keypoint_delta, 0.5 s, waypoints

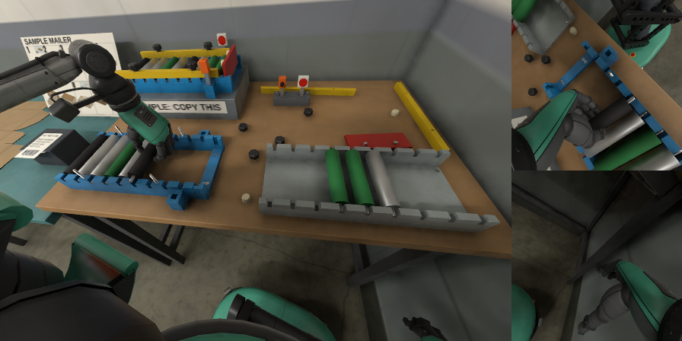R 325 637 -64, 0 100 0, 40 0 92, 96, tips 15 -12 123, 21 106 124, 4 106 125, -13 107 122, -28 104 102. L -307 326 338, -53 84 12, -83 -54 14, 25, tips 14 -29 124, 21 -69 125, 4 -70 126, -13 -69 122, -28 -67 109. Base. Head 24 42. Camera 1240, -6 78 62, 100 7 0

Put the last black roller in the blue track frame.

R500500500t500500500i500500500m500500500r500500500 L500510499512508499487492503t500470488i499518495m500508497r501506498l500500500 E499500
